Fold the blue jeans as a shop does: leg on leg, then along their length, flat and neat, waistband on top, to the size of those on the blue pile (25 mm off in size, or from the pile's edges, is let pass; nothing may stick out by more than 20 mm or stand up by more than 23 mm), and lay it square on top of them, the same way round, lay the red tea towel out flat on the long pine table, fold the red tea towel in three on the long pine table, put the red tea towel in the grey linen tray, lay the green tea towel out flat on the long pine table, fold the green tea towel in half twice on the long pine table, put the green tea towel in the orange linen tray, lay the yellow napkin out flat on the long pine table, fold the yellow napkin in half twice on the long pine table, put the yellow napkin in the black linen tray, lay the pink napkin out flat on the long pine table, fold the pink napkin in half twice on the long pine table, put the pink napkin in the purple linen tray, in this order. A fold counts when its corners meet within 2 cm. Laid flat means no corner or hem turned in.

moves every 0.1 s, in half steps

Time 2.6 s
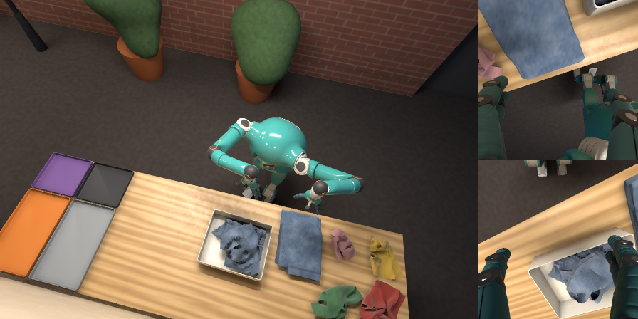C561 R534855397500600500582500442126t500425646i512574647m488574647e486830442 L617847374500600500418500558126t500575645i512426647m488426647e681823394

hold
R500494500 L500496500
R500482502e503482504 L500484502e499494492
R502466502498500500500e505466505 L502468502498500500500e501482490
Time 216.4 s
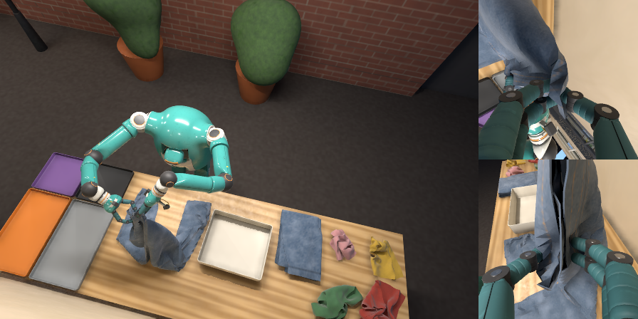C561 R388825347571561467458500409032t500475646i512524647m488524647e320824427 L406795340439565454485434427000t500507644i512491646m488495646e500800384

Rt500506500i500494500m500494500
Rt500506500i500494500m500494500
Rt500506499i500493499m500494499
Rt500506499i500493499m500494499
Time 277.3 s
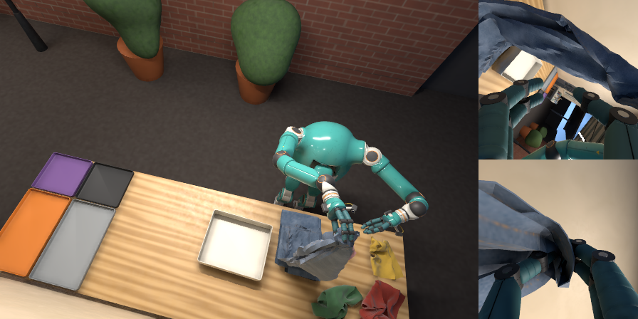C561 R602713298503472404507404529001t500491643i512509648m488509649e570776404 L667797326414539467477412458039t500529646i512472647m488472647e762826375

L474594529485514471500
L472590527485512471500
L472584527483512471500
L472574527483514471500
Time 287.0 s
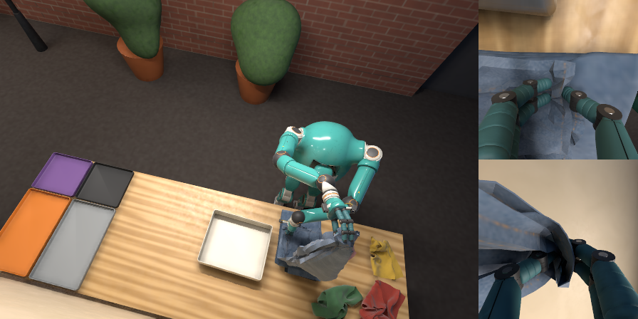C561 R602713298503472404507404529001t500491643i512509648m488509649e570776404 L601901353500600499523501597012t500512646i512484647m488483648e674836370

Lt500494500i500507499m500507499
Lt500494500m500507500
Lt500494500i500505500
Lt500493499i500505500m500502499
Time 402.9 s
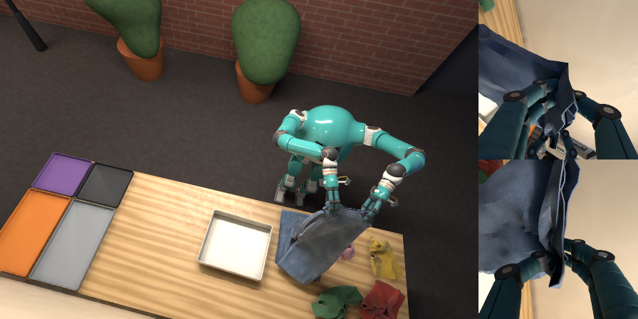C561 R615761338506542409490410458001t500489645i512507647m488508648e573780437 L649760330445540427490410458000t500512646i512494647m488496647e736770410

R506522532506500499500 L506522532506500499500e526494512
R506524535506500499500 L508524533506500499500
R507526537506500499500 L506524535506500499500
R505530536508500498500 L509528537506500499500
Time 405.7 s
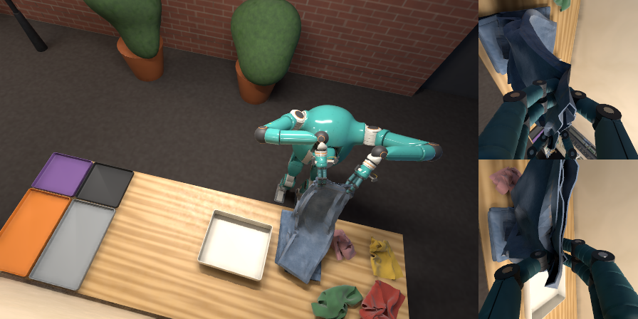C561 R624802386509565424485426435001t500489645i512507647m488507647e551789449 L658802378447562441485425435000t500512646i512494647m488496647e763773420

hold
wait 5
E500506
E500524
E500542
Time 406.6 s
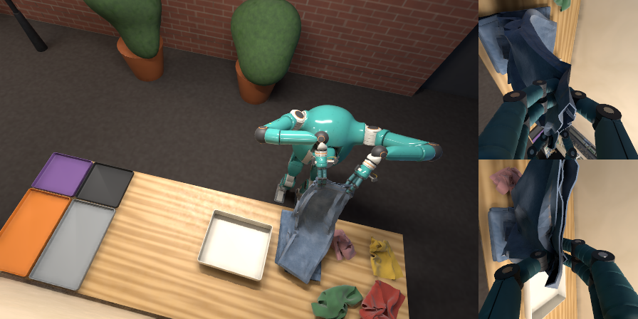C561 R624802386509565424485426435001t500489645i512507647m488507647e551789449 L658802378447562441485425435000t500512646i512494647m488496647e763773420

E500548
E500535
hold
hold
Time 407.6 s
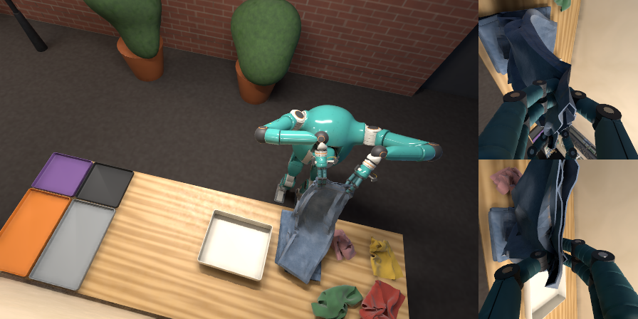C561 R624803386509565424485426435001t500489645i512507647m488507647e551789449 L658802378447562442485426435000t500512646i512494647m488496647e763773420

R501520514504500499500 L503520514504500499500e503496505
R503524520504500499500 L504526518504498499500
R503528520504500499500 L505528521504500499500
R505526519506500499500 L505528521504500499500
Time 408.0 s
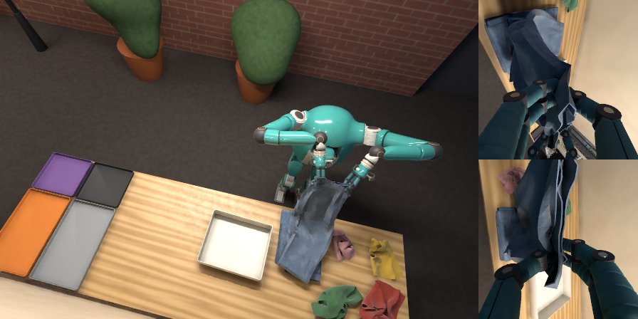C561 R625809390510567426484428433001t500488645i512507647m488507647e550791449 L659808382448564443485428433000t500512646i512494647m488496647e764773421

R505528519506500499500 L507530519506500499500
R505528519506500499500 L506530517505500497500
R505528519 L507528519505500497500
R505530519506500499500 L505528521504500499500
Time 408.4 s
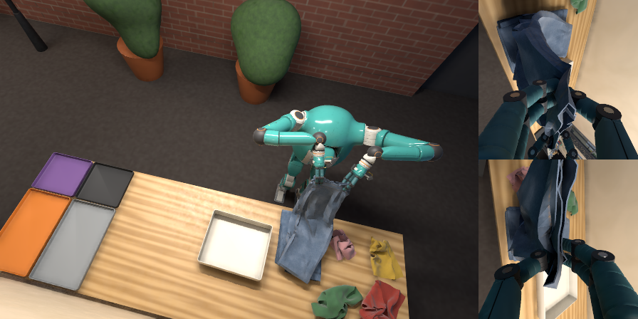C561 R626815394510569429484430430001t500488645i512507647m488507647e549792449 L660815386449567446483430430000t500512646i512494647m488496647e764775420

R507530519506500499500 L505528521504500499500
R507528519504500499500 L505528519506500499500
R506522515504500499500 L503522514
R502514510 L502514510
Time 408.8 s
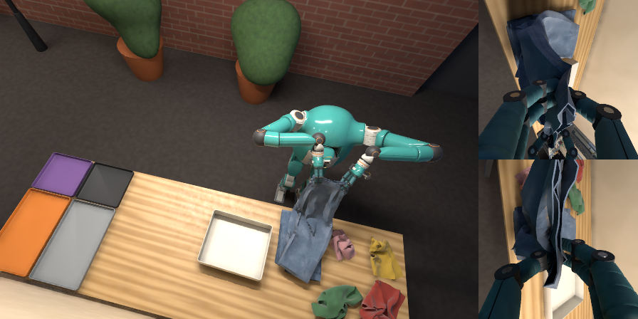C561 R627821397511571431483433428001t500488645i512507647m488507647e549794448 L661820390449568447483432428000t500512646i512494647m488496647e765776420

R501506506 L501506506502500500500
hold
hold
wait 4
B504500500
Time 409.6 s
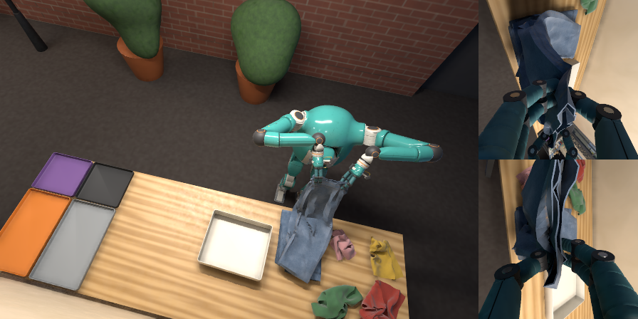C561 R628821398511572431483433428001t500488645i512507647m488507647e549795448 L661821390450569448483433428000t500512646i512494647m488496647e765776420

B514500500
B528500500
B541500500
B552501501
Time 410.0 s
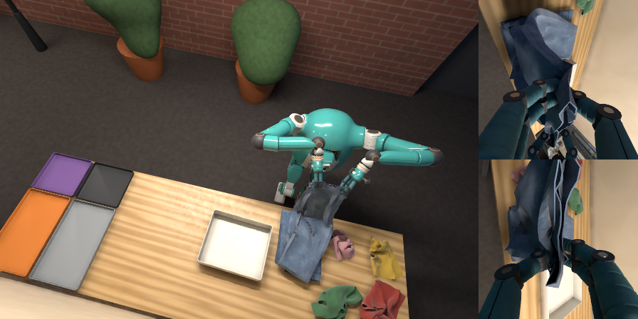C561 R625821388511571431483433428001t500488645i512507647m488507647e546795438 L659820381449569448483433428000t500512646i512494647m488496647e763776410

L499502494 B558501501
B560500501
B558500500
B551500500
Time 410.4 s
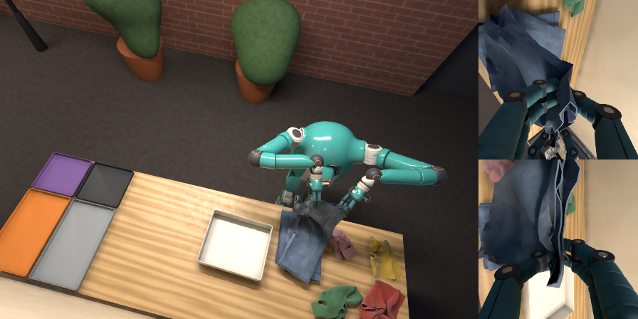C561 R620821362511572431483433428001t500488645i512507647m488507647e541795413 L653821355450569448483433428000t500512646i512494647m488496647e757776385

B541500500
R501498506 B528500501
B513501501
R502496510500500500500
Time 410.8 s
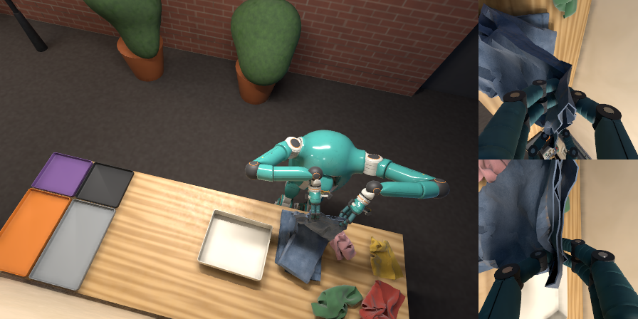C561 R617822348511572431483433427001t500488645i512507647m488507647e538795400 L650821341450569448483433427000t500512646i512494647m488496647e754776372

R502496510
hold
hold
hold
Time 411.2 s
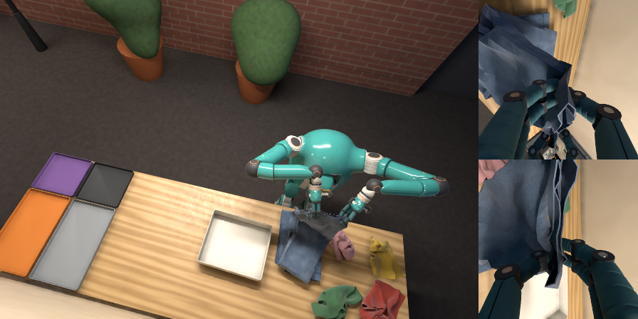C561 R617821350511572431483433428001t500488645i512507647m488507647e538795400 L651821343450569448483433428000t500512646i512494647m488496647e755776373

hold
hold
hold
hold
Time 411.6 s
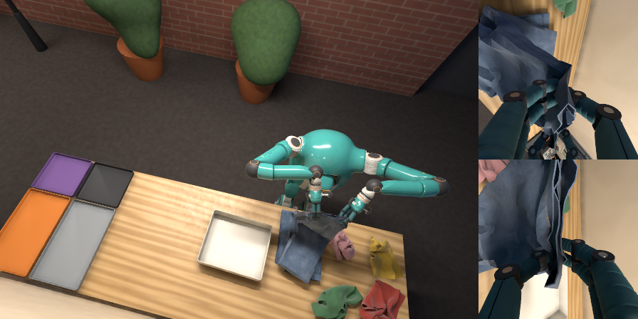C561 R617821350511572431483433428001t500488645i512507647m488507647e538795400 L651820343450569448483433428000t500512646i512494647m488496647e755776372

R500498500
hold
hold
hold
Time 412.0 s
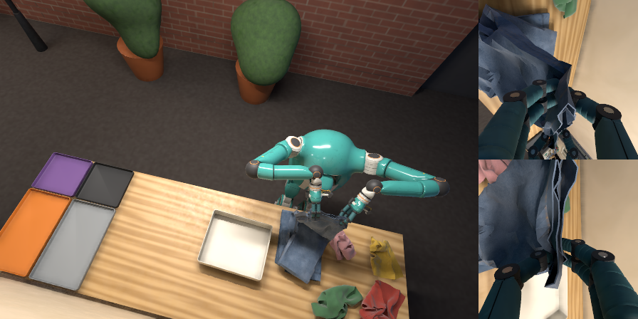C561 R617821350511572431483433428001t500488645i512507647m488507647e538794400 L651821343450569448483433428000t500512646i512494647m488496647e755776372

hold
hold
hold
hold
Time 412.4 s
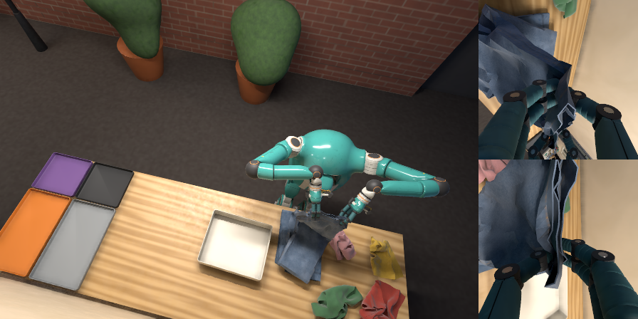C561 R617821350511572431483433428001t500488645i512507647m488507647e538794400 L651821342450569448483433428000t500512646i512494647m488496647e755776372

hold
hold
hold
R499504496 L499502496
R498508490 L498508490
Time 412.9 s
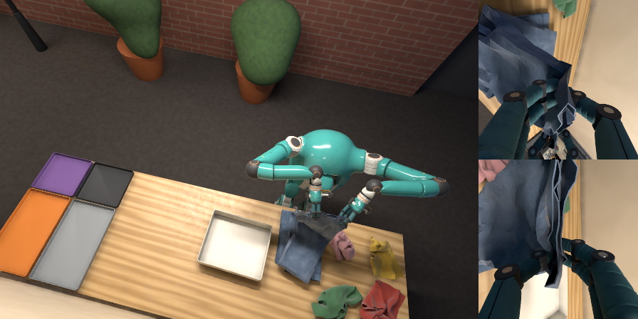C561 R617821350511572431483433428001t500488645i512507647m488507647e538795400 L651821342450569448484433428000t500512646i512494647m488496647e755776372

R496514482502500500500 L494516483502500500500
R493518477504500499500 L493522477504500499500
R492524473504500499500 L492528475504500499500
R491528469504500499500 L494530473504500499500
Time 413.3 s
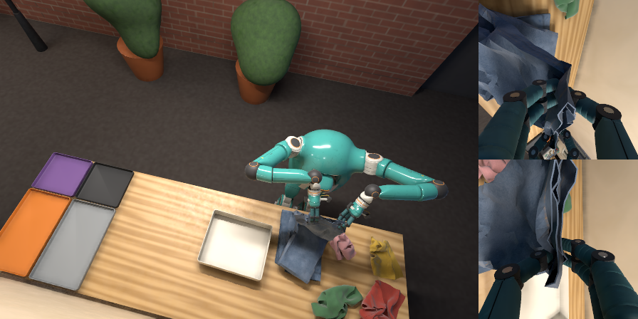C561 R616825345511573433483435426001t500488645i512507647m488507647e538798399 L649825338450570449483435426000t500512646i512494647m488496647e753778369

R491530469504500499500 L493530469504500499500
R491532469504500499500 L492532467504500499500
R491536469504500499500 L494532466504500499500
R491538469504500499500 L494534465504500499500
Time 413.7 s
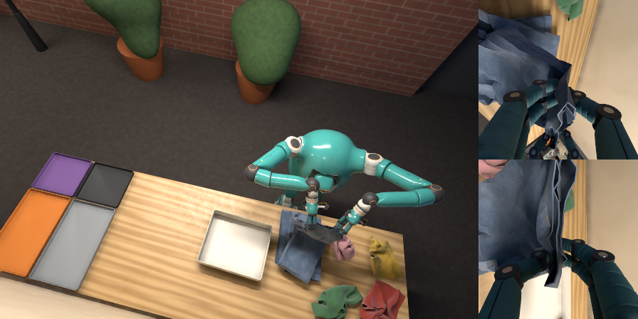C561 R614833338511575435483437424001t500488645i512507647m488507647e537803398 L648832331451572451483437424000t500512646i512494647m488496647e751782365

R493536469504500499500 L492534467504502499500e488512484
R493534469503500497500 L492534467504500499500e487510487
R491534471503500497500 L493534469504500499500
R490530474504500499500 L493532469504500499500
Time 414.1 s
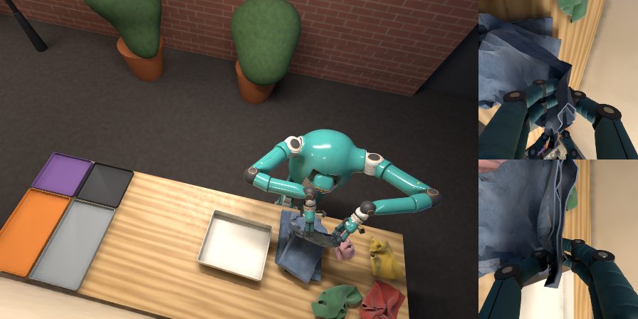C561 R612840331513577437482439423001t500488645i512507647m488507647e537808397 L646839323451574454482439423000t500512646i512494647m488496647e748785362

R490538474506500499500 L493540471506500499500
R491532469504500499500 L493534471504500499500
R493532471504500499500 L493532471504500499500
R496532472504500499500 L496532472504500499500
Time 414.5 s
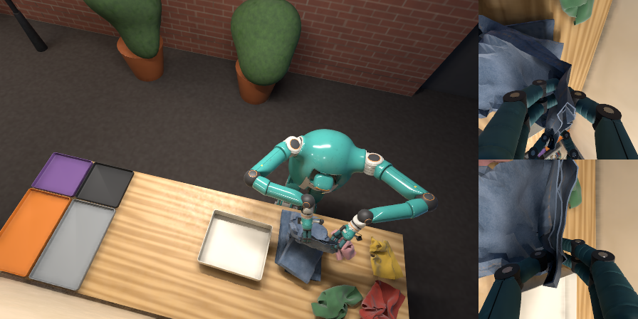C561 R610848325513579440481443420001t500488645i512507647m488507647e538812395 L644848317452576457481443420000t500512646i512494647m488495647e744789358

R496534474504500499500 L496534472504500499500
R494534475 L494536473
R494534475502500500500 L492536473502500501500e484514485
R494534477504500499500 L494536475504500499500
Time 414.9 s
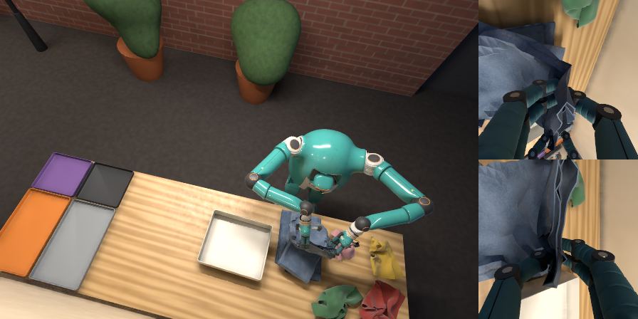C561 R609855319513580442481445419001t500488645i512506647m488507647e539817393 L643856311452577459481445419000t500512646i512494647m488495647e741793355

R492536475 L496536472504500499500
R492532473502500500500 L495532470502500500500
R492538473504500499500 L496538472502500500500
R492540473504500499500 L496538472504500499500
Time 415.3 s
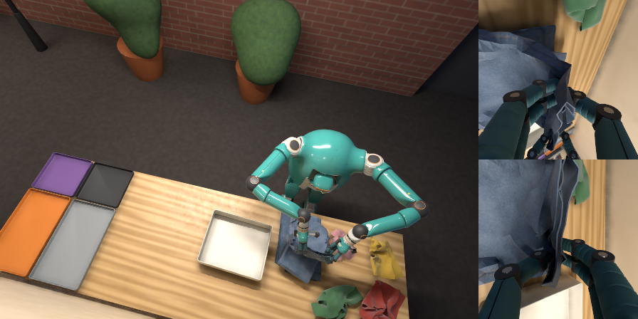C561 R608864314514582444481447417001t500488645i512507647m488507647e541821391 L642864305452579461480447418000t500512646i512494647m488495647e738798351

R492540473504500499500 L496538472
R494538473 L496538472502498500500
R492538473502500500500 L494540475504498499500
R492536475504500499500 L490540476504500499500
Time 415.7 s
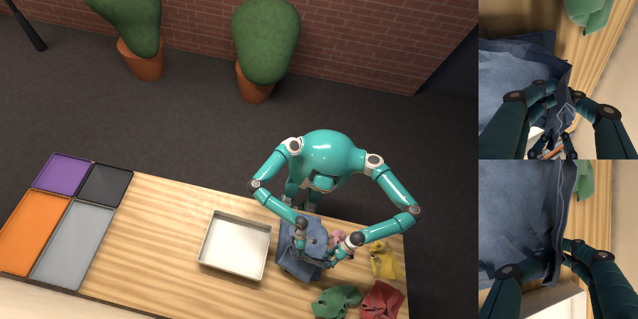C561 R606872308514583446481449416001t500488645i512507647m488507647e543826389 L640872299453580463480449416000t500512645i512494647m488495647e734803349

R494536475 L490542476
R496538474501500498500 L492540475502500500500e477522491
R496540476503500497500 L494538475e477520491
R495538479 L494534477502500500500
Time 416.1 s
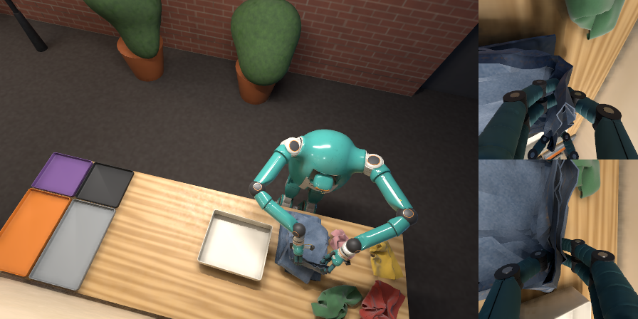C561 R605880302515584448480452415001t500488645i512506647m488507647e546830388 L638881294453581464480451415000t500512645i512494647m488495647e729809346

R495534481502500500500 L497536480504500499500
R493526481 L496526482
R496520484502500500500 L497520486
R498516490 L498514492
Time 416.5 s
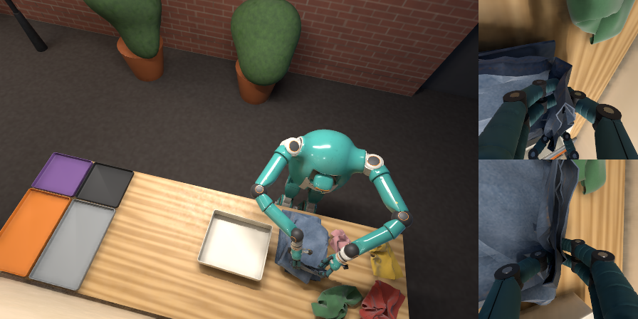C561 R604887298515585450480453414001t500488645i512506647m488507647e548833386 L638888290453582466480453414000t500512645i512494647m488495647e726814345

L499506496
R500502500
hold
hold
E500507
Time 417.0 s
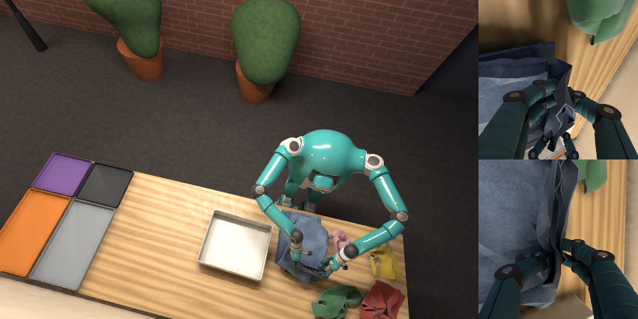C561 R604888298515585450480453414001t500488645i512506647m488507647e549834386 L637888290453582466480452414000t500512645i512494647m488495647e725814345

E500525
L500500500502500500500 E500544
E500548
hold
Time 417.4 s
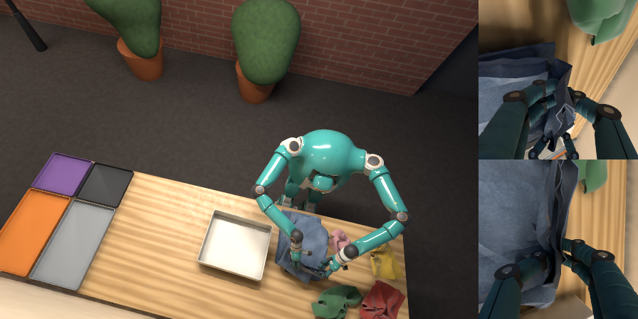C561 R604888298515585450480453414001t500488645i512506647m488507647e549834386 L637888290454582466479453414000t500512645i512494647m488495647e725815345

hold
hold
hold
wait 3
R501492504 L501490504
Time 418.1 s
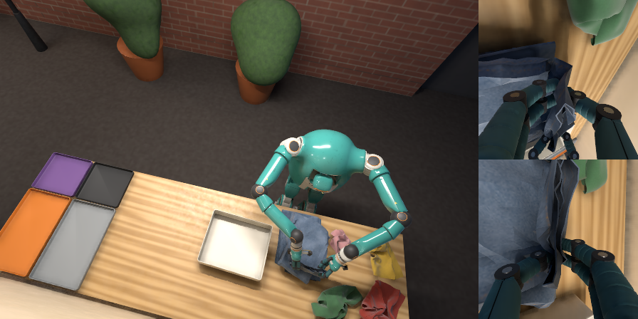C561 R604888298515585450480453414001t500488645i512506647m488507647e549834386 L637888290453582466479453414000t500512645i512494647m488495647e725815345

R500482510498500500500 L502480510498500500500
R500468516 L504466516496500501500
R499458521496502501500 L505458521496500501500
R502450526496500501500 L504448528496500501500
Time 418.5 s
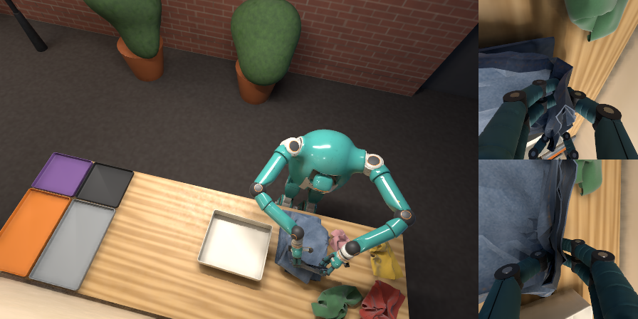C561 R604881301515584448480451415001t500488645i512506647m488507647e546830387 L638882293453581465480451415000t500512645i512494647m488495647e728810346

R505444532496500501500 L505440532496500501500
R504440534494500501500 L506436534494500501500e525454517
R502438533494500501500 L506434534494500501500e523454517
R501436533496500501500 L506436534496500501500e523458517
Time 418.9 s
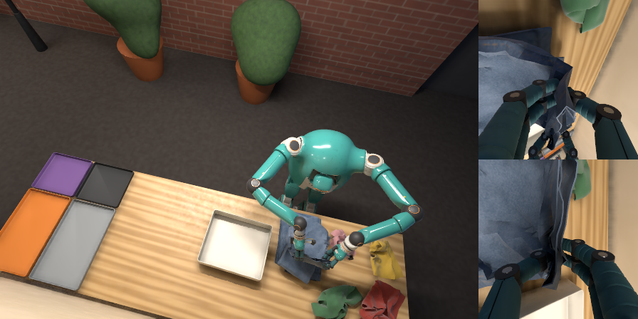C561 R605869308514582444480447418001t500488645i512506647m488507647e542824391 L639868300452579461480447417000t500512645i512494647m488495647e733800349

R503438532496500501500 L506442534496500501500
R505436532494500501500 L504440536494500501500
R508434533 L505440538494500501500
R507438537497500503500 L505440540496500501500
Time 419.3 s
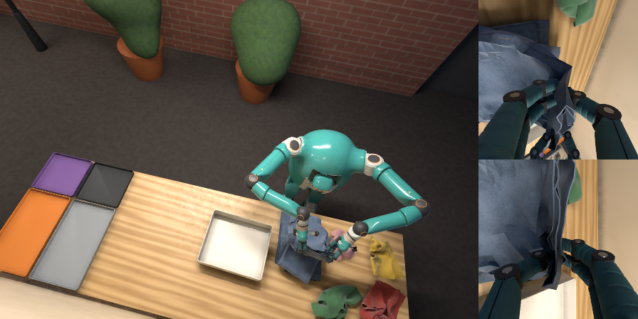C561 R606855315513580441481444419001t500488645i512506647m488507647e539817393 L640855308452577458481444420000t500512645i512494647m488495647e738793353

R505438540494500501500 L505438538494500501500
R505438540492500502500 L504440536494500501500
R507438539492500502500 L506442535494500501500e516466523
R509438537492500502500 L506444534492500502500e514466523
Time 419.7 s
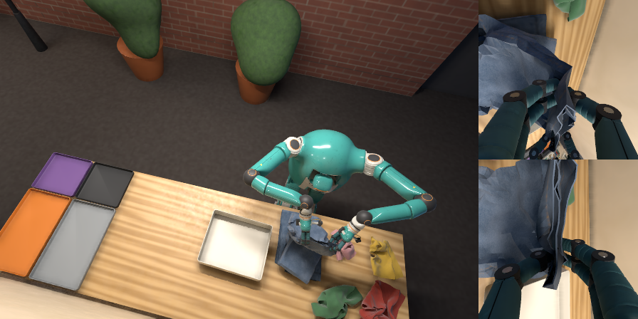C561 R607841323512577437481439423001t500488645i512507647m488507647e536810397 L641842316451574454482440422000t500512645i512494647m488495647e742787358

R511438538494500501500 L506444534492500502500
R509438537494500501500 L504444536492500502500
R504440536492500502500 L505444540492500502500
R503440538492500502500 L505444540492500502500
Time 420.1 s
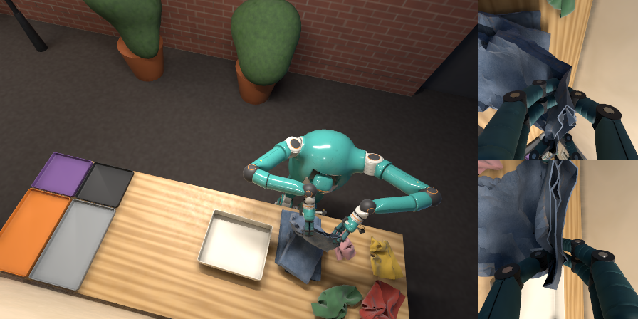C561 R609828331511573433482435426001t500488645i512507647m488507647e536803399 L642830323450570450483435426000t500512646i512494647m488496647e746781363

R501438541492500502500 L505444538492500502500
R502442543492500502500 L503442538492500502500e508470527
R502446543492500502500 L503440540492500502500
R504442542492500502500 L502440543492500502500
